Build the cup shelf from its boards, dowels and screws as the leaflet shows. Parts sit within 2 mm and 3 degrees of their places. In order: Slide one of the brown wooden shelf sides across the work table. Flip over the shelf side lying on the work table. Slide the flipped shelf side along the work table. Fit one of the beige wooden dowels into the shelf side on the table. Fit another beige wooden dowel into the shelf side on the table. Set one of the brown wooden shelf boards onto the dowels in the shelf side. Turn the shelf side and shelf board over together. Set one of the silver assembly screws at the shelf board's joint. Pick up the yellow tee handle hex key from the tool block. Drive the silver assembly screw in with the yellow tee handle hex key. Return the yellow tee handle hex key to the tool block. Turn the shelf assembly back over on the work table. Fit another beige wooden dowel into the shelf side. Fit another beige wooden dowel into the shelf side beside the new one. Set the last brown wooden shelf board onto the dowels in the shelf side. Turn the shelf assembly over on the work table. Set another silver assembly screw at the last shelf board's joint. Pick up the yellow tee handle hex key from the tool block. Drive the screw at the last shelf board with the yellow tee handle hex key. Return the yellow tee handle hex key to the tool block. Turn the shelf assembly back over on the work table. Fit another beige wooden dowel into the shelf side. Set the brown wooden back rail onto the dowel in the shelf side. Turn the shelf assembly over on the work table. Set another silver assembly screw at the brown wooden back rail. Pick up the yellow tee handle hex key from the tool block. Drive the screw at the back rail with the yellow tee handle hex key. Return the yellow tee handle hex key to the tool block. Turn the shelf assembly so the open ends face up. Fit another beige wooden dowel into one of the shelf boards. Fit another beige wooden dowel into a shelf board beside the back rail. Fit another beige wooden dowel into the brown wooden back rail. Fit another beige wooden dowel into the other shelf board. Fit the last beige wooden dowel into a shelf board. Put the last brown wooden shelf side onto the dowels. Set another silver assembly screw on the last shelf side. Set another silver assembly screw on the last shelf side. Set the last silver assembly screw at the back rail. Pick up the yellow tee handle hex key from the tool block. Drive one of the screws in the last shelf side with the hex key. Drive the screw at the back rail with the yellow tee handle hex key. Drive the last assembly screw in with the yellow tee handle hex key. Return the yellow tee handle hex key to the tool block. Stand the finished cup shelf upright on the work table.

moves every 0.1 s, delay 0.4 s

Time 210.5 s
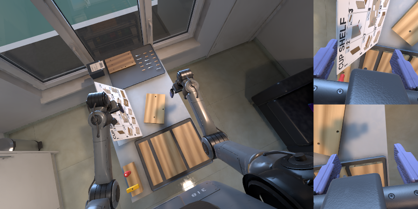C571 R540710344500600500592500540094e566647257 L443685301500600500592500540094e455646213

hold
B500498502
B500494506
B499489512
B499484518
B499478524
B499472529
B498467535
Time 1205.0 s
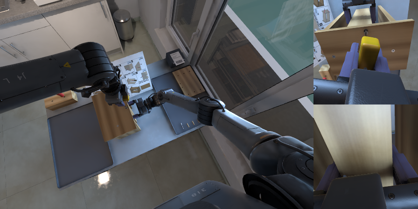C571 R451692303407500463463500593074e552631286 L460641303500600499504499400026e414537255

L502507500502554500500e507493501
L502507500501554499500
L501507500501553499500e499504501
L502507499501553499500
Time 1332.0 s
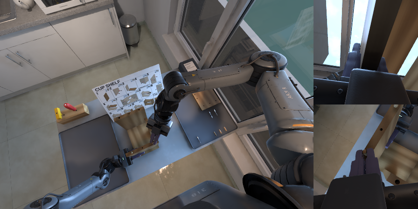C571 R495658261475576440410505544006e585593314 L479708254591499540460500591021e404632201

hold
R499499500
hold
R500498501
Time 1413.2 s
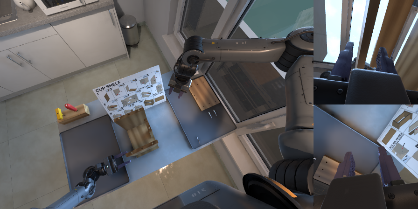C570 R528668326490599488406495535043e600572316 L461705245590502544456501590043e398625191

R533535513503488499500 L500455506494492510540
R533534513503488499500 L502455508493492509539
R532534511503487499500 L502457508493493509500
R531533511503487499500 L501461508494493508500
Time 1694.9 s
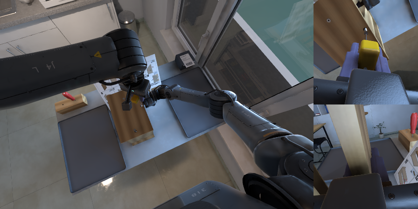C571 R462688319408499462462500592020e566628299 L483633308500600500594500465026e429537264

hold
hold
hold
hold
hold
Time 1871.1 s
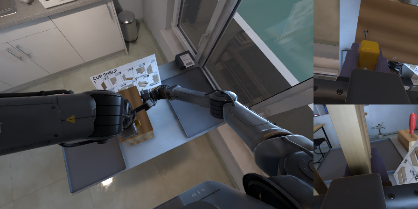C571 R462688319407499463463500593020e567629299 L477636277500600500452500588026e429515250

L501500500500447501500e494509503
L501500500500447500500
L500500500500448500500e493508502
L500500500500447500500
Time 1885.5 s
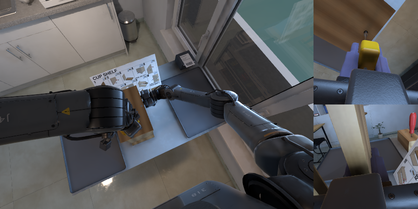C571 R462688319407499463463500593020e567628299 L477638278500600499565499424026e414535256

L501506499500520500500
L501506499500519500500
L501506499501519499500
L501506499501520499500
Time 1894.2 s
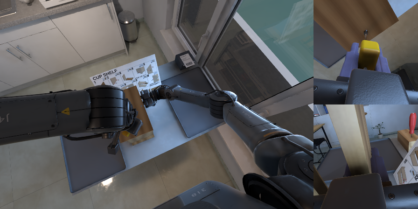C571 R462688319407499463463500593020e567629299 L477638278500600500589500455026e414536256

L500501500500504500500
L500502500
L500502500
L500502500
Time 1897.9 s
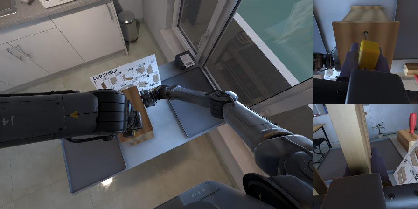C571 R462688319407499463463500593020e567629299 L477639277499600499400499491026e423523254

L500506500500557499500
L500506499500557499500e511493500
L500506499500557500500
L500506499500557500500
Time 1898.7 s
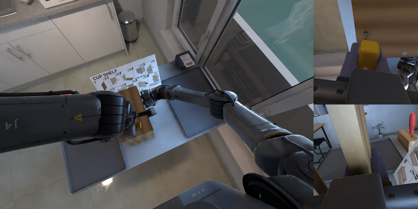C571 R462688319407499463463500593020e567629299 L477640277500600500497500600026e431515251

L500506500501535500500
hold
hold
hold
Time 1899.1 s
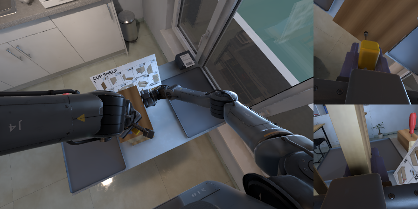C571 R462688319407499463463500593020e567628299 L477640278500600499571501571026e436512250

L500503500501501500500
L500500500501499500500
L500497500
L500495500500496500500
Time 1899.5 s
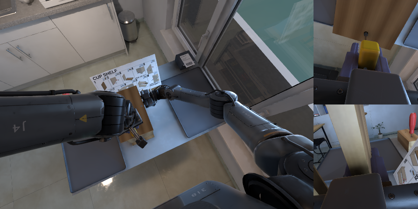C571 R462688319407499463463500593020e567629299 L477640278500600499587500549026e438510249

L500496500500477500500
L500498499500458500500
L501499499500449500500e491506502
L500500500500447500500
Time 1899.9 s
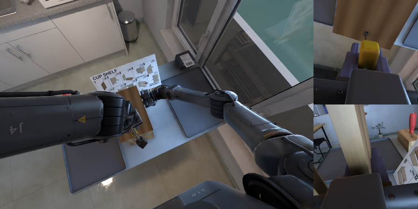C571 R462688319407499463463500593020e567629299 L477639278500600500586500550026e438510249

L500500500500448500500
L500500500500448500500e491508503
L500501500500447501500
L500500500500447501500
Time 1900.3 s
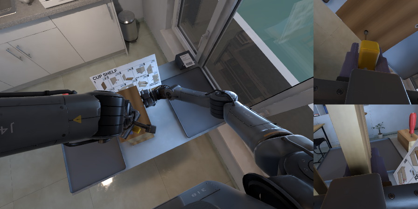C571 R462688319407499463463500593020e567629299 L477638277500600500539500592026e434512249

L500500500501447500500
L501500500501448500500e492508503
L501500499500448500500
L500500500500447500500e493508503
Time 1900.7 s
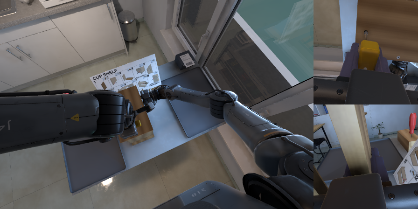C571 R462688319407499463463500593020e567628299 L477638277499600500460500592026e430515251

L500501500500447500500
L501500501500447500500
L501500501500447500500e494509502
L500500500500448500500
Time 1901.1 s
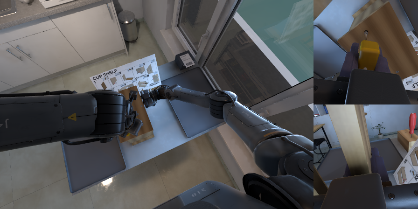C571 R462688319407499463463500593020e567629299 L477638277500600500406500534026e425520252

L500500500500448500500
L500500501500447500500e495508503
L500500501500447500500
L500500500500447500500
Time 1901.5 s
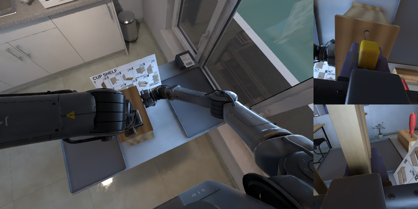C571 R462688319407499463463500593020e567629299 L477638278500600500411500455026e422524253

L500501499500447500500e495509502
L500500500500448500500
L499500500499447500500
L499499500500447500500e495508501
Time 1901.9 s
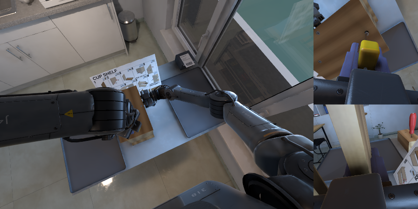C571 R462688319407499463463500593020e567629299 L477638278500600500472500404026e419528254

L500500500500448500500
L500500500500451500500
L500500500500470500500e498504501
L500500500500490500500
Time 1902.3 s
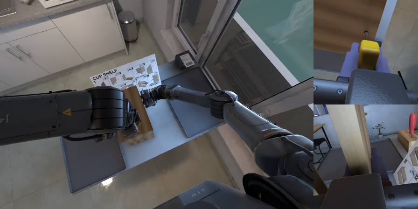C571 R462688319407499463463500593020e567629299 L477638278500600500551500414026e416533255

hold
hold
L500500500500500500500
hold
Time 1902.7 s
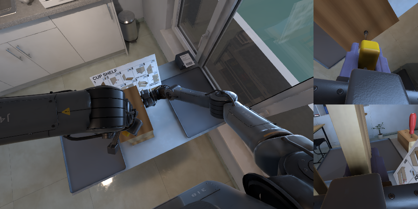C571 R462688319407499463463500593020e567629299 L477638278500600500589500455026e414536256

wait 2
L500499500500499500500
hold
L499501499
L500503499
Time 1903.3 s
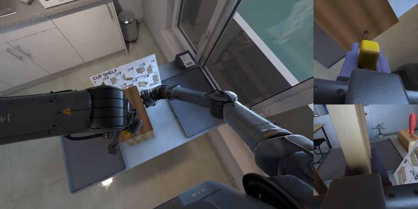C571 R462688319407499463463500593020e567629299 L477638278500600500589500455026e415536256

L500503500
L500503500
L499503500
L499504500
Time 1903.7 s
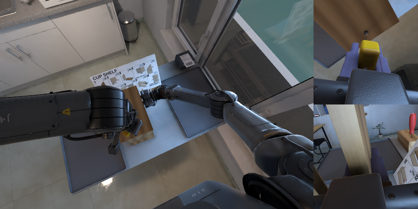C571 R462688319407499463463500593020e567629299 L476639277500600500590500456026e414536256

hold
hold
hold
hold
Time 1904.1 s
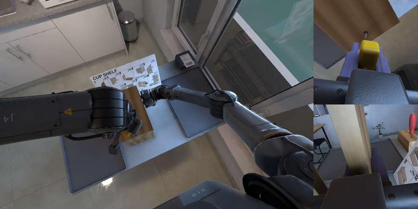C571 R462688319407499463463500593020e567629299 L477640278501600500590499456026e414537256

L499503499
L499505499500503501500
L499505500500521501500
L499505500500540500500e506495501
L500506499501549500500
L500506499501550501500
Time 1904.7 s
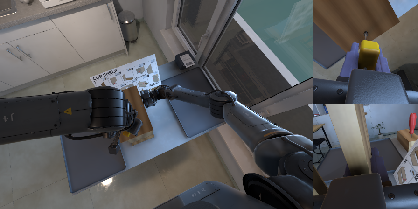C571 R462688319407499463463500593020e567629299 L477640278501600500589499455026e414537256

L500506499501539501500e508495501
L500506499501527500500
L500506499501522500500
L500506500501520500500
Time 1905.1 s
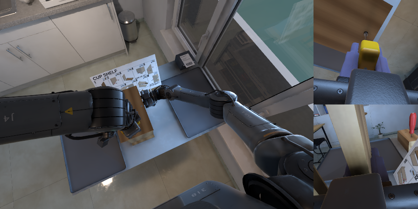C571 R462688319407499463463500593020e567629299 L477640278501600499552499415026e415535256

L500506500500520500500
L500506499501520500500
L500506499501520500500e506497502
L500506499501520500500
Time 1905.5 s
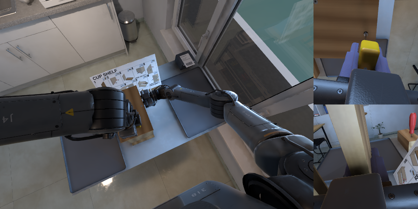C571 R462688319407499463463500593020e567628299 L477640278501600499518499402026e417532255

L500506500501520500500
L500506500501521501500
L500506500500521501500
L500506499501522500500
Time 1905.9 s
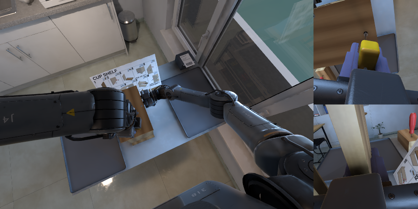C571 R462688319407499463463500593020e567629299 L477640278501600499493499400026e418531255

L500506499501534500500e505496500
L500506499501547500500
L500506499500552500500e508493500
L500506499500553500500
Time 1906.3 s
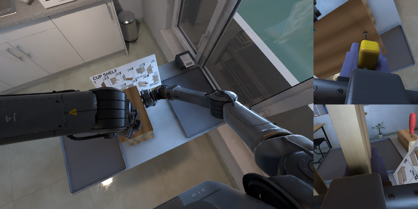C571 R462688319407499463463500593020e567629299 L477640278500600498467499406026e419530255

L500506499501554500500e509493500
L500506499501554500500
L500506499500553500500e509493501
L500506499500553500500
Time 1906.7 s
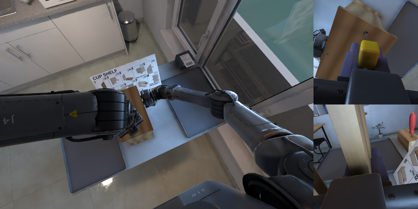C571 R462688319407499463463500593020e567628299 L477640277500600499417499444026e421526254

L500506499500554499500e510493500
L500506499500554499500
L500506499500554500500
L500506499501554500500e512494500
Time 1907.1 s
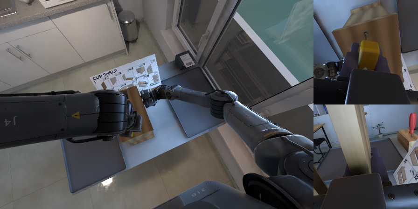C571 R462688319407499463463500593020e567629299 L477640277499600499401499517026e425522254

L500507499500553500500
L500507499500553500500
L500507499500554500500e513494500
L500507499500554500500
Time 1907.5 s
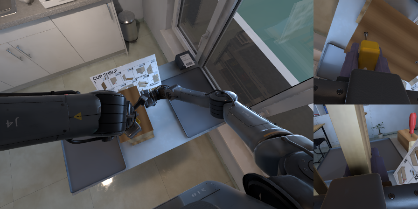C571 R462688319407499463463500593020e567629299 L477640277499600499441500581026e428519253

L500507499500554500500
L500507500500554500500
L500507500500554500500e503502504
L500507499501550500500
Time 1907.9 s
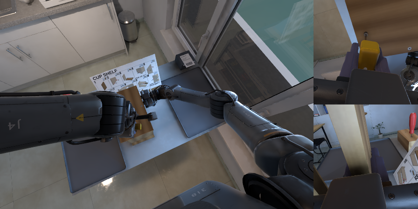C571 R462688319407499463463500593020e567629299 L477640277500600500513500599026e432515251

L499507499501532500500
L499506499500514500500
hold
L500506499
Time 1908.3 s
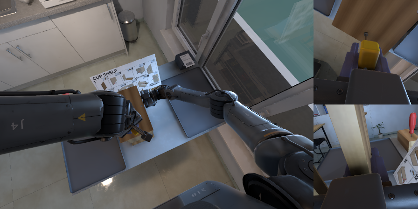C571 R462688319407499463463500593020e567629299 L477640278500600499578500563026e435513251

L500506499501503501500
L500503499501501501500
L499500499500499500500
L499498499
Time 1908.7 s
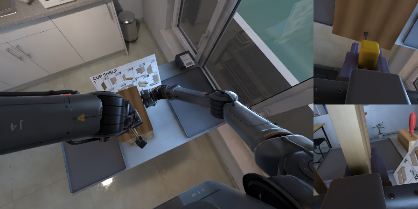C571 R462688319407499463463500593020e567629299 L476640278501600500587500549026e435512250

L499495499500496501500
L500496499500477501500
L500499500499457500500
L500500501500449500500e490508503
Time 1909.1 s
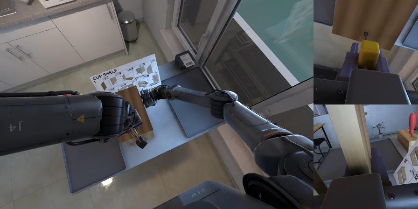C571 R462688319407499463463500593020e567628299 L476640277501600500587499550026e435512250

L500500500500448500500
L500500499500448500500
L501499500500447500500e492507503
L501499500500447500500
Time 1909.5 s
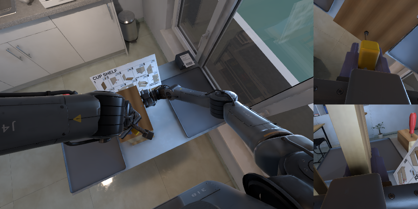C571 R462688319407499463463500593020e567628299 L476639277500600500556500583026e433513250

L501500499500448501500
L500501499500448501500
L501500500501447500500e493509502
L501500501501447500500
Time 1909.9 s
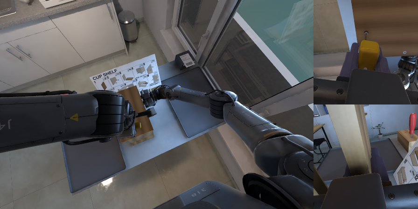C571 R462688319407499463463500593020e567629299 L477639277500600500479500598026e428517251

L500501500500448500500e493509503
L500501500500448500500
L500500500500447500500e494509503
L500500500500447500500
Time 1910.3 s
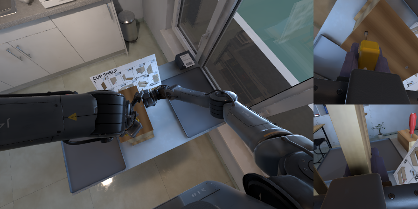C571 R462688319407499463463500593020e567629299 L477639277499600500414499552026e424521253

L500500501500447500500
L500500501500447500500e495509502
L500500501500448500500
L500500500500448500500e496508502
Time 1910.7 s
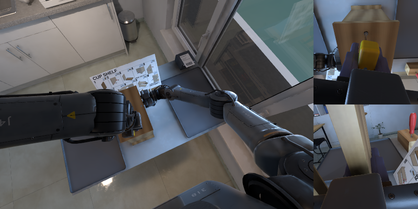C571 R462688319407499463463500593020e567629299 L477639277500600500404500473026e421525254

L501500500500447500500
L500500500500447500500
L500500501500447500500e495509502
L499500501500447500500
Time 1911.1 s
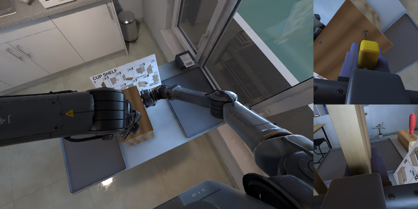C571 R462688319407499463463500593020e567629299 L477639278500600500453500412026e418530255

L499500500500448500500e496508501
L500500499500448500500
L500500500500451500500
L500500500500469500500
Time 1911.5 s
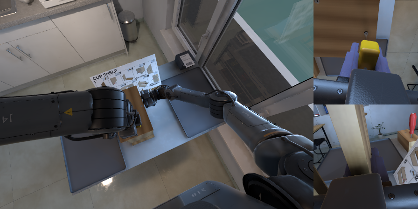C571 R462688319407499463463500593020e567629299 L477639278500600500532500405026e416534256

hold
hold
hold
hold
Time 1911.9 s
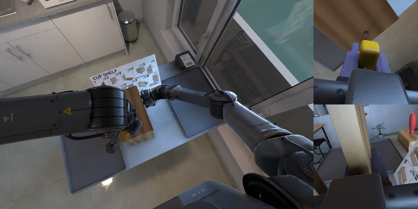C571 R462688319407499463463500593020e567629299 L477639278500600500588500452026e414538256

hold
hold
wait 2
L501501499
L500501499
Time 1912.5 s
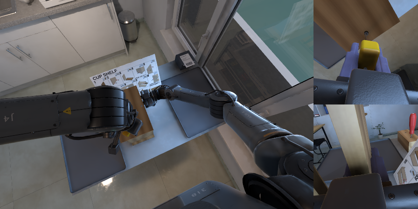C571 R462688319407499463463500593020e567629299 L477639278500600500589500455026e413539257

L499502500e501498499
L499502500
L500502500
L500502500
L499502500
